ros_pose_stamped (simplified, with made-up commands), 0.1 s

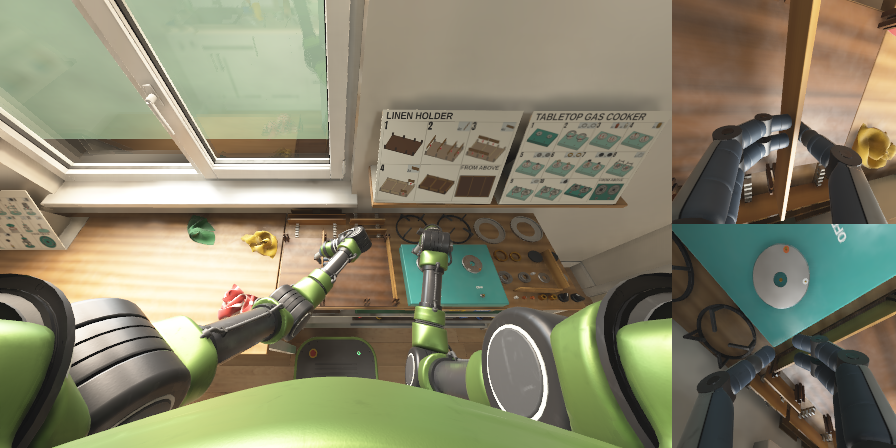R 502 -339 953, 14 0 -99, -85 52 -12, 19, tips 0 -19 145, 12 18 146, -12 18 147. L 468 47 880, 0 27 -96, 0 96 27, 0, tips 0 15 148, 12 0 139, -12 0 140. Base. Head 0 58. Camera 102 -2 1774, 53 0 -85, 0 -100 0
right_pose: {position: {x: 0.5022, y: -0.3392, z: 0.9526}, orientation: {x: -0.490, y: 0.869, z: -0.035, w: 0.058}}
right_gripper: {position: 0.0192}
right_thumb: {thumb_x: 0.0000, thumb_y: -0.0186, thumb_z: 0.1453}
right_index: {index_x: 0.0115, index_y: 0.0176, index_z: 0.1465}
right_middle: {middle_x: -0.0115, middle_y: 0.0178, middle_z: 0.1467}
left_pose: {position: {x: 0.4684, y: 0.0473, z: 0.8798}, orientation: {x: -0.001, y: -0.991, z: -0.136, w: 0.002}}
left_gripper: {position: 0.0000}
left_thumb: {thumb_x: 0.0000, thumb_y: 0.0153, thumb_z: 0.1480}
left_index: {index_x: 0.0115, index_y: -0.0002, index_z: 0.1394}
left_middle: {middle_x: -0.0115, middle_y: -0.0003, middle_z: 0.1397}
base: {forward: 0.0000, left: 0.0000, turn_left: 0.000}
head: {pan: -0.001, tilt: 1.013}

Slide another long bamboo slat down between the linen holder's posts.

right_pose: {position: {x: 0.5021, y: -0.3393, z: 0.9527}, orientation: {x: -0.490, y: 0.869, z: -0.035, w: 0.058}}
right_thumb: {thumb_x: 0.0000, thumb_y: -0.0185, thumb_z: 0.1453}
right_index: {index_x: 0.0115, index_y: 0.0185, index_z: 0.1464}
right_middle: {middle_x: -0.0115, middle_y: 0.0180, middle_z: 0.1465}
left_pose: {position: {x: 0.4684, y: 0.0474, z: 0.8716}, orientation: {x: -0.001, y: -0.991, z: -0.136, w: 0.002}}
left_thumb: {thumb_x: 0.0000, thumb_y: -0.0123, thumb_z: 0.1342}
left_index: {index_x: 0.0115, index_y: 0.0157, index_z: 0.1286}
left_middle: {middle_x: -0.0115, middle_y: 0.0157, middle_z: 0.1289}
base: {forward: 0.0001, left: 0.0000, turn_left: 0.000}
